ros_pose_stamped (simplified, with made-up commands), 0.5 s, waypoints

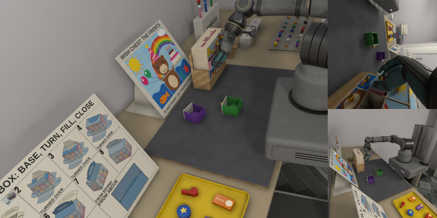R 394 -206 118, 56 4 -83, -7 100 0, 24, tips 12 21 105, 18 57 105, 3 58 105. Base. Camera 118 723 677, 41 -68 -61, -91 -37 -19
pose: {position: {x: 0.3941, y: -0.2056, z: 0.1176}, orientation: {x: -0.032, y: 0.956, z: 0.010, w: 0.292}}
gripper: {position: 0.0239}
thumb: {thumb_x: 0.0124, thumb_y: 0.0210, thumb_z: 0.1047}
index: {index_x: 0.0178, index_y: 0.0574, index_z: 0.1053}
middle: {middle_x: 0.0030, middle_y: 0.0575, middle_z: 0.1053}
base: {forward: 0.0000, left: 0.0000, turn_left: 0.000}

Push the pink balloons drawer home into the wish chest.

pose: {position: {x: 0.4037, y: -0.2081, z: 0.1176}, orientation: {x: -0.031, y: 0.956, z: 0.010, w: 0.292}}
gripper: {position: 0.0237}
thumb: {thumb_x: 0.0127, thumb_y: 0.0207, thumb_z: 0.1047}
index: {index_x: 0.0178, index_y: 0.0571, index_z: 0.1049}
middle: {middle_x: 0.0039, middle_y: 0.0569, middle_z: 0.1045}
base: {forward: 0.0005, left: -0.0002, turn_left: 0.001}
